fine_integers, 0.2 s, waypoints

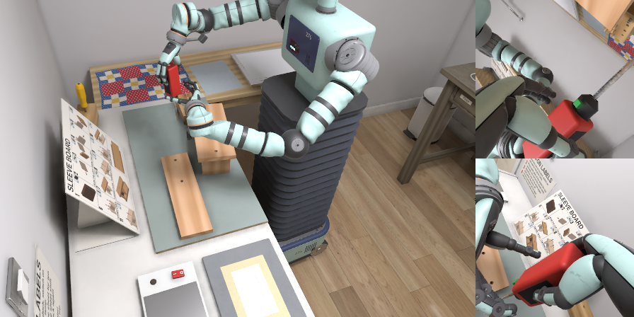R 536 -47 1186, -2 9 -100, 91 42 2, 35, tips 13 15 105, 19 62 105, 3 63 105. L 523 -26 1152, 52 -85 0, 85 52 -5, 80, tips 13 7 104, 18 -86 105, 4 -85 105. Base. Camera 803 979 1867, -33 -63 -70, -91 42 5
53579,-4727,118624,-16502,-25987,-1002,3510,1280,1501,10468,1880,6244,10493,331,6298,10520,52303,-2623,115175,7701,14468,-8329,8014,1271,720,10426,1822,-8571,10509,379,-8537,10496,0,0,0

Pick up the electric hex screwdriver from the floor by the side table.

53553,-4721,118734,-16507,-25992,-999,2009,1946,6389,7837,1658,3065,9190,348,4320,9801,51010,-567,115220,7718,14451,-8361,8004,1277,659,10407,1813,-8530,10491,386,-8516,10498,23,-20,-2
